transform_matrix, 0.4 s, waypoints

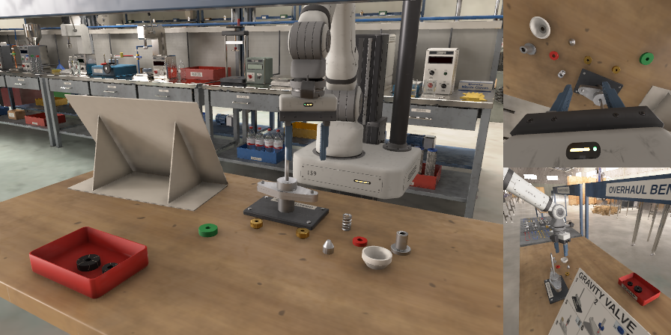R 524 91 181, 0 0 -100, 48 -88 0, 58. Base. Camera 1275 421 420, -81 -50 -31, -52 85 -1
matrix: 0.878 0.478 -0.005 0.524 0.478 -0.878 0.002 0.091 -0.003 -0.004 -1.000 0.181; gripper: 0.058
base: 0.000 0.000 0.000

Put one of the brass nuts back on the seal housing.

matrix: 0.592 0.806 0.000 0.544 0.806 -0.592 0.003 0.056 0.002 -0.002 -1.000 0.174
